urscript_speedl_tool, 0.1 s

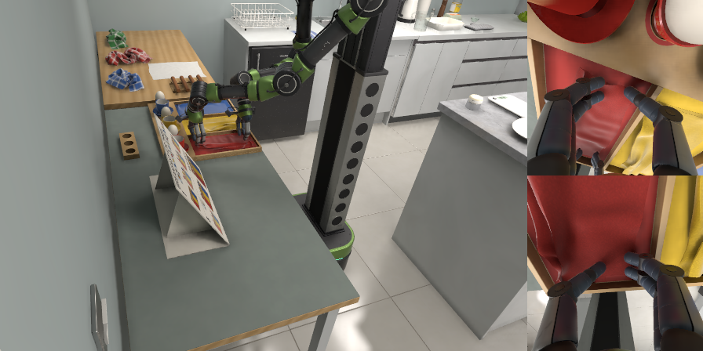R -21 859 1452, 0 100 2, -38 -2 93, 25, tips 0 -22 145, 12 21 146, -12 21 147. L -220 858 1381, 7 99 -10, -56 12 82, 26, tips 0 21 145, 12 -22 146, -12 -22 147. Base. Camera 1685, 5 60 80, 100 -8 0

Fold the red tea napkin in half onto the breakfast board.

speedl(in_tool([0.000, 0.000, 0.000, 0.00, 0.00, 0.00]), a=5) # right
rq_move(199) # right
set_thumb([0.000, 0.000, 0.000]) # right
set_index([0.000, 0.000, 0.000]) # right
set_middle([0.000, 0.000, 0.000]) # right
speedl(in_tool([0.000, 0.000, 0.000, -0.02, 0.01, 0.00]), a=5) # left
rq_move(183) # left
set_thumb([0.000, 0.025, 0.006]) # left
set_index([0.000, 0.000, 0.000]) # left
set_middle([0.000, 0.000, 0.000]) # left
set_base([0.000, 0.000, 0.00])
